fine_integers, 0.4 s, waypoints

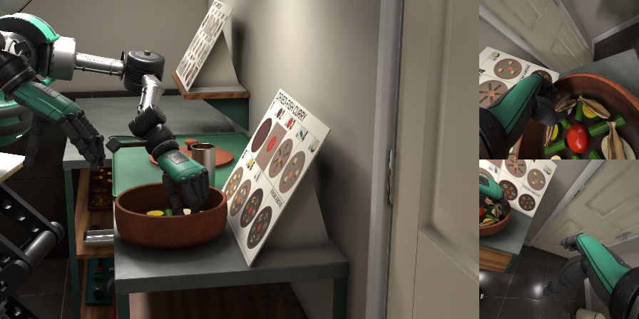R 340 -400 247, 1 0 -100, 100 0 1, 96, tips 15 -12 123, 21 106 124, 4 106 125, -13 107 122, -28 104 102. L 500 -128 58, 19 -9 -98, -69 70 -20, 15, tips 15 -25 124, 15 -69 126, 7 -43 71, -10 -41 64, -21 -39 58. Base. Camera 736 -1566 582, -9 96 -27, 100 9 0
34024,-40018,24693,22186,22164,83,9600,1496,-1207,12305,2108,10567,12423,397,10634,12532,-1252,10671,12162,-2813,10438,10222,49967,-12826,5770,-11478,27616,-2426,1547,1476,-2512,12424,1517,-6865,12560,677,-4252,7068,-973,-4052,6447,-2136,-3923,5800,0,0,0

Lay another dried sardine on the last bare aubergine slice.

34022,-39990,24705,22183,22163,82,9600,1492,-1201,12307,2112,10562,12425,393,10631,12533,-1256,10666,12164,-2816,10434,10224,44933,368,12759,-9493,28809,-1783,1896,1476,-2312,12424,1517,-7065,12560,576,-4362,7377,-979,-4063,6561,-2136,-3922,6000,-3,-4,0
